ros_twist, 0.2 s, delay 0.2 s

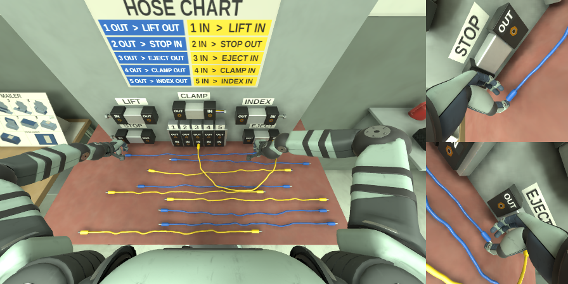R 546 -226 870, 1 -9 -100, 100 3 1, 21, tips 12 22 104, 20 56 105, 5 56 105, -9 34 55. L 544 463 867, 2 8 -100, -100 -1 -2, 21, tips 12 -22 104, 20 -56 105, 6 -57 105, -8 -33 56. Base. Head 0 54. Camera 128 1 1546, 58 0 -81, 0 -100 0

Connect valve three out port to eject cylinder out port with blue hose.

right_twist: {linear: {x: 0.007, y: 0.000, z: -0.006}, angular: {x: 0.02, y: -0.13, z: 0.00}}
right_gripper: {position: 0.021}
right_thumb: {thumb_x: 0.000, thumb_y: 0.000, thumb_z: 0.000}
right_index: {index_x: 0.000, index_y: 0.000, index_z: 0.000}
right_middle: {middle_x: 0.000, middle_y: 0.000, middle_z: 0.000}
right_ring: {ring_x: 0.000, ring_y: 0.000, ring_z: 0.000}
left_twist: {linear: {x: 0.008, y: -0.006, z: -0.018}, angular: {x: 0.00, y: 0.00, z: 0.00}}
left_gripper: {position: 0.021}
left_thumb: {thumb_x: 0.000, thumb_y: 0.000, thumb_z: 0.000}
left_index: {index_x: 0.000, index_y: 0.000, index_z: 0.000}
left_middle: {middle_x: 0.000, middle_y: 0.000, middle_z: 0.000}
left_ring: {ring_x: 0.000, ring_y: 0.000, ring_z: 0.000}
cmd_vel: {linear: {x: 0.000, y: 0.000}, angular: {z: 0.00}}
head: {pan: 0.00, tilt: 0.00}
